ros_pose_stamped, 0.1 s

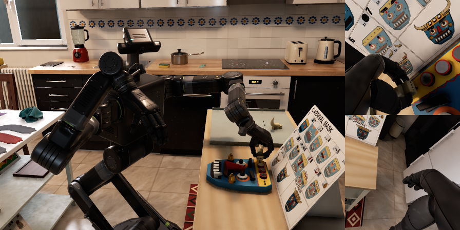R 380 -349 291, 0 0 -100, 100 0 0, 96, tips 15 -12 123, 21 106 124, 4 106 125, -13 107 122, -28 104 102. L 558 134 60, -9 18 -98, -89 -45 0, 21, tips 15 -29 124, 24 -65 125, 6 -65 125, -10 -42 56, -22 -42 51. Base. Camera 915 -985 651, -54 77 -34, 82 57 -3
right_pose: {position: {x: 0.3798, y: -0.3491, z: 0.2911}, orientation: {x: 0.708, y: 0.706, z: 0.002, w: 0.001}}
right_gripper: {position: 0.0960}
right_thumb: {thumb_x: 0.0150, thumb_y: -0.0120, thumb_z: 0.1231}
right_index: {index_x: 0.0211, index_y: 0.1056, index_z: 0.1242}
right_middle: {middle_x: 0.0040, middle_y: 0.1062, middle_z: 0.1253}
right_ring: {ring_x: -0.0125, ring_y: 0.1067, ring_z: 0.1216}
right_little: {little_x: -0.0282, little_y: 0.1044, little_z: 0.1022}
left_pose: {position: {x: 0.5579, y: 0.1338, z: 0.0605}, orientation: {x: -0.847, y: 0.523, z: 0.087, w: 0.053}}
left_gripper: {position: 0.0208}
left_thumb: {thumb_x: 0.0151, thumb_y: -0.0291, thumb_z: 0.1243}
left_index: {index_x: 0.0239, index_y: -0.0648, index_z: 0.1252}
left_middle: {middle_x: 0.0062, middle_y: -0.0650, middle_z: 0.1251}
left_ring: {ring_x: -0.0099, ring_y: -0.0422, ring_z: 0.0559}
left_little: {little_x: -0.0219, little_y: -0.0419, little_z: 0.0509}
base: {forward: 0.0000, left: 0.0000, turn_left: 0.000}

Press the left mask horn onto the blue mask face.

right_pose: {position: {x: 0.3797, y: -0.3493, z: 0.2911}, orientation: {x: 0.708, y: 0.706, z: 0.002, w: 0.001}}
left_pose: {position: {x: 0.5590, y: 0.1321, z: 0.0599}, orientation: {x: -0.847, y: 0.522, z: 0.083, w: 0.050}}
left_gripper: {position: 0.0060}
left_thumb: {thumb_x: 0.0171, thumb_y: -0.0474, thumb_z: 0.1190}
left_index: {index_x: 0.0225, index_y: -0.0552, index_z: 0.1224}
left_middle: {middle_x: 0.0062, middle_y: -0.0563, middle_z: 0.1212}
left_ring: {ring_x: -0.0101, ring_y: -0.0424, ring_z: 0.0558}
left_little: {little_x: -0.0214, little_y: -0.0415, little_z: 0.0511}
base: {forward: 0.0001, left: -0.0001, turn_left: 0.000}
